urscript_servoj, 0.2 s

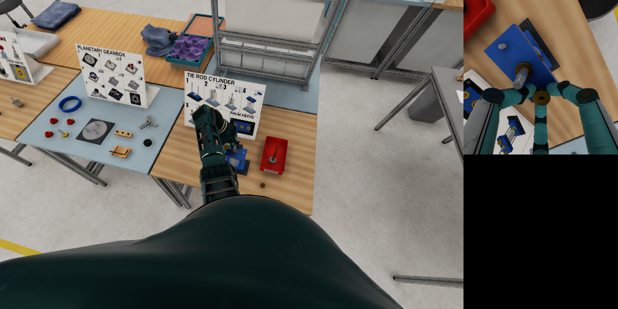R joints -25 35 56 -40 -93 -88, 550 140 958, 1 -1 -100, -37 93 -1, 19, tips 0 -17 151, 16 9 152, -15 9 152. Torso joints 842. Base. Camera 96 14 1720, 48 11 -87, 21 -98 0
servoj([-0.4383, 0.6168, 0.9733, -0.7056, -1.6190, -1.5376])
rq_move(222)
set_thumb([0.000, -0.017, 0.151])
set_index([0.016, 0.009, 0.152])
set_middle([-0.015, 0.009, 0.152])
set_torso([0.842])
set_base([0.000, 0.000, 0.0000])

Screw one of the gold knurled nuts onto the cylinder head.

servoj([-0.4383, 0.6170, 0.9690, -0.7044, -1.6150, -1.5409])
rq_move(231)
set_thumb([0.000, -0.018, 0.151])
set_index([0.017, 0.009, 0.152])
set_middle([-0.017, 0.009, 0.152])
set_base([0.000, 0.000, 0.0001])
